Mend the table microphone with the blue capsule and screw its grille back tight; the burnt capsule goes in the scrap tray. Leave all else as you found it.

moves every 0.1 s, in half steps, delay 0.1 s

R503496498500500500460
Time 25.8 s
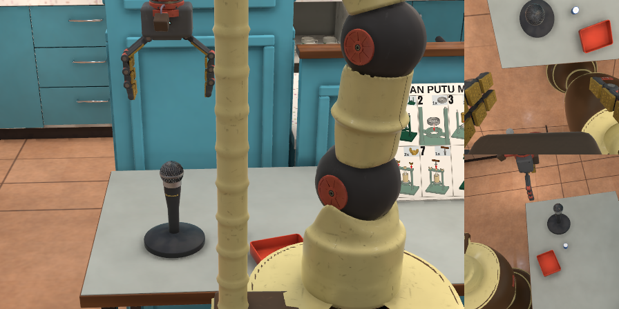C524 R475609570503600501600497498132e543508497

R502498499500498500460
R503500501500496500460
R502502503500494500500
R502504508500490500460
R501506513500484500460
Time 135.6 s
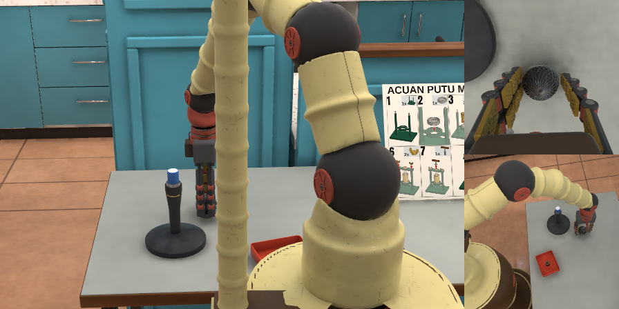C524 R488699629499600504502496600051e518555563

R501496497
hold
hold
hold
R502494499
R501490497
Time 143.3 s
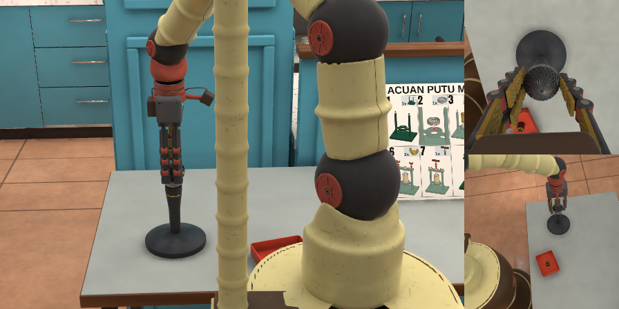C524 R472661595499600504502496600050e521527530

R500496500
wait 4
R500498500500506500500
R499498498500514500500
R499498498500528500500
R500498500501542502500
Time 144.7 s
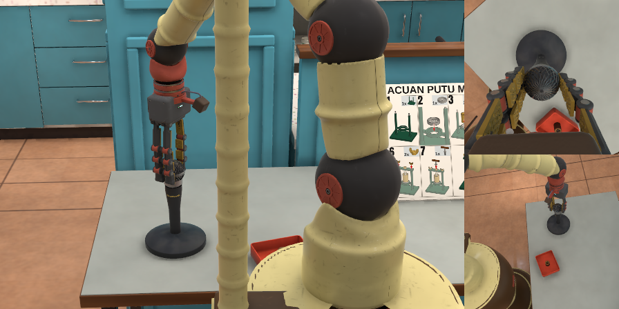C524 R472661596501600504563496577050e520527531

R500498500501594502500
R500498500501592502500
R500498500501594502500
R500498500501594502500
R500498500501594502500
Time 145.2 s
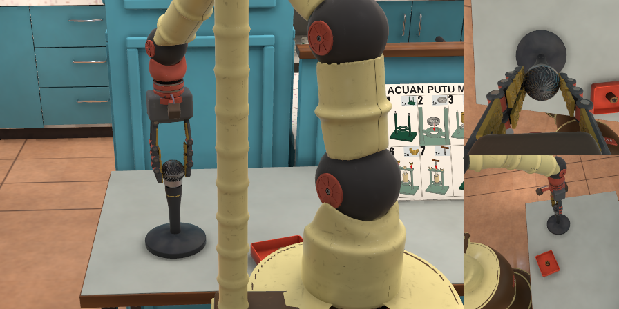C524 R472661596504600502599496513050e520527531

R500498500501594502500
R502498499501594502500
R502498499503594501500
R502500499503592501500
R502500499503586501500
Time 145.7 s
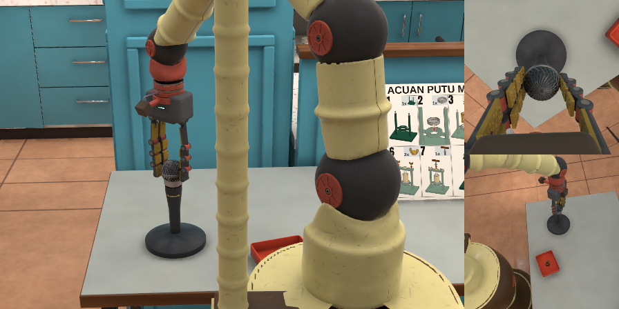C524 R472661596504600499571496429050e520527531

R502500499501580502500
R502500499501568502500
R502500499503554501500
R502500499503536501500
R502500499503522501500
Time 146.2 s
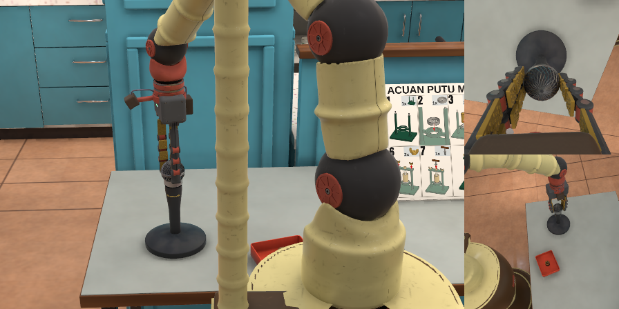C524 R472661596503600497522496402050e520527531

hold
R502500499503504501500
hold
hold
R502496499500500500500
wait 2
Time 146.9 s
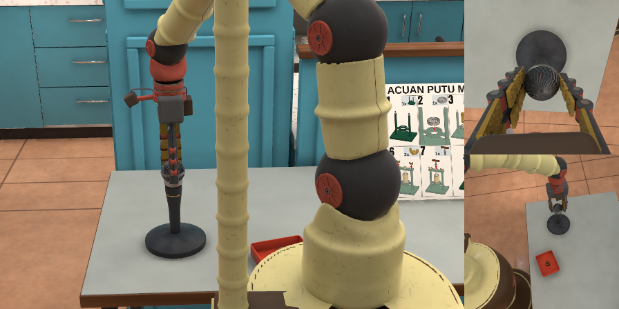C524 R472661596502600497512496401050e520527531

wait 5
R503496498500500500516
hold
hold
hold
R503496496
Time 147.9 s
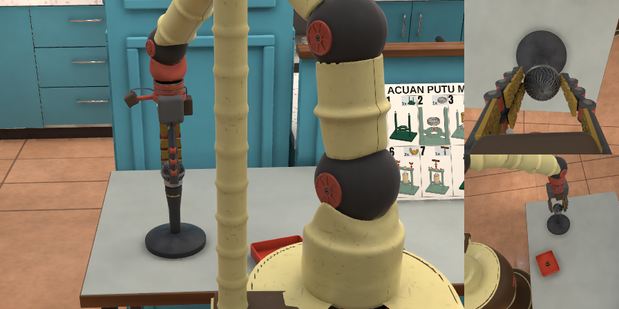C524 R473661597502600497512496401058e520527531

hold
hold
hold
hold
R502498499501494502500
R502500499503488501500
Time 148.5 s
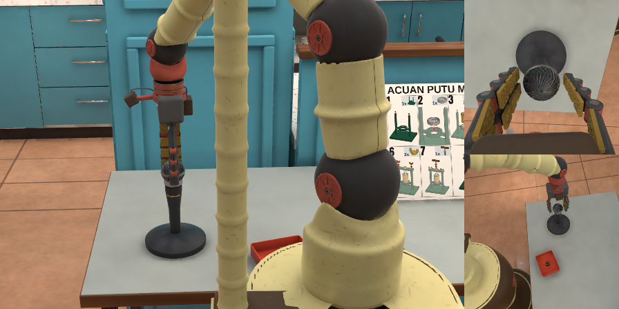C524 R473661596502600497512496401066e520527531

R502498499503478501500
R501496497500464500500
R501496497500450500500
R502498499500438500500
R503496498500424500500
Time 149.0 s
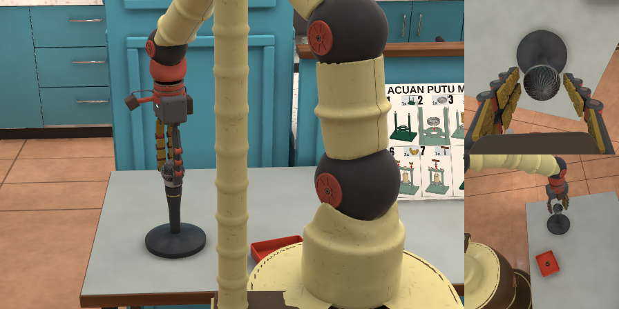C524 R472661597503600498542497409066e520527531

R503496498500412500500
R503496498500402500500
R501498497500396500500
R501498497500394500500
R501498497500392500500
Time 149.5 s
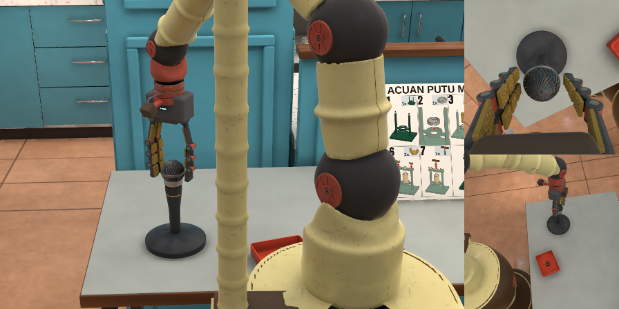C524 R472661596503600501596497472066e520527531

R502496499500392500500
R503496501500394500500
R503496498500394500500
R503498498500392500500
R503496496502392499500
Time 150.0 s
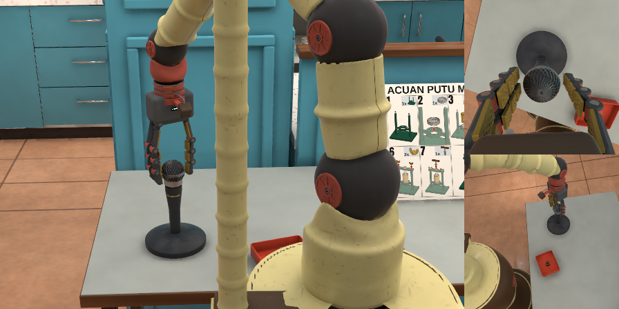C524 R471661596501600503578497563066e520527531

R501496497502394499500
R501496497500394500500
R503498498500392500500
R503498498500392500500
R502496499500394500500
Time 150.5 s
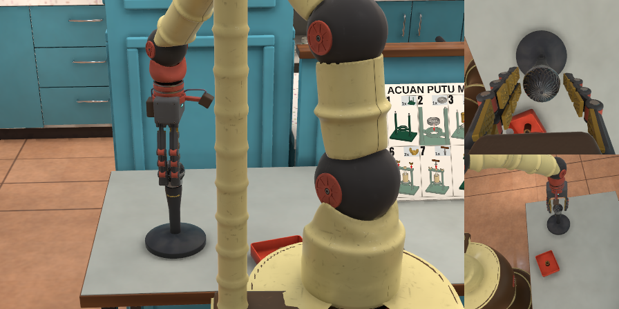C524 R472662595498600503492497600066e520527531

R501496497500394500500
R502496499500394500500
R503496498500398500500
R502496499500404500500
R503498496500416500500
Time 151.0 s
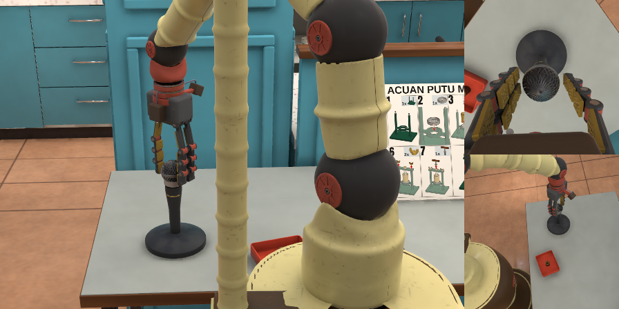C524 R472661595497600500415497552066e520527531

R501498497501430502500
R503496496501444502500
R503496498500456500500
R503496498500470500500
R502498499500482500500
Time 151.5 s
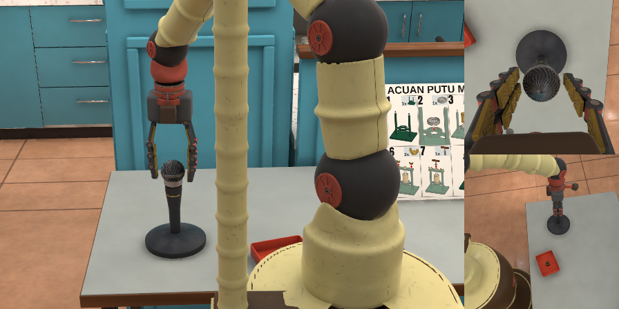C524 R473662595497600499400497500066e520527531

hold
R501496497500498500500
hold
hold
R503496498500500500476
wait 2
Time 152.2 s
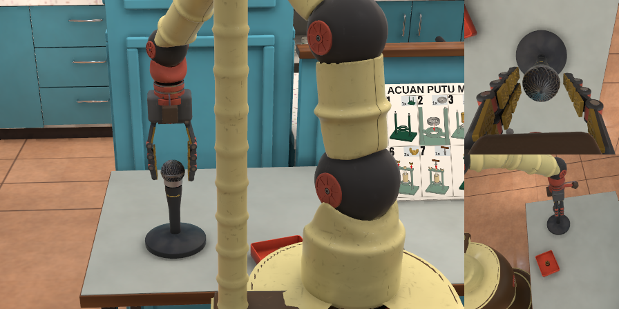C524 R473662595497600498400497495066e520527531

hold
hold
hold
hold
hold
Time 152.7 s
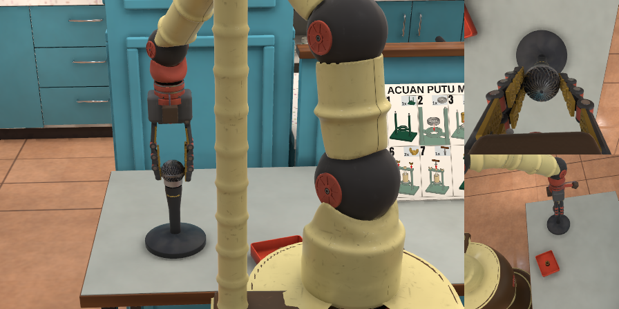C524 R473662596497600498400497495050e520527531

hold
hold
R501498497501504502500
R501498497501508502500
R501498497500518500500
R501498497500526500500
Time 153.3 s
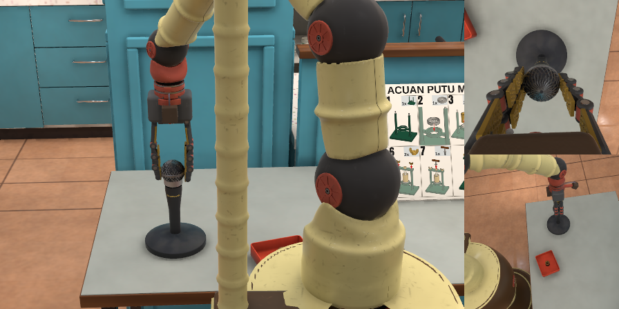C524 R473662595497600499400497501050e520527531

R501498497500536500500
R501498497500544500500
R501498497501556502500
R501498497501564502500
R502496499500574500500
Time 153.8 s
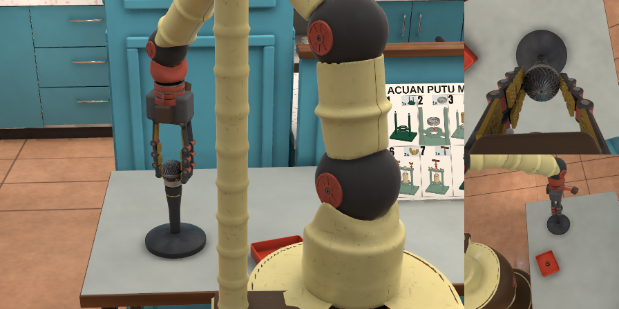C524 R472662595497600500410497543050e520527531

R502496499501582502500
R502496499501590502500
R502496499501594502500
R502496499501596502500
R502498499501596502500
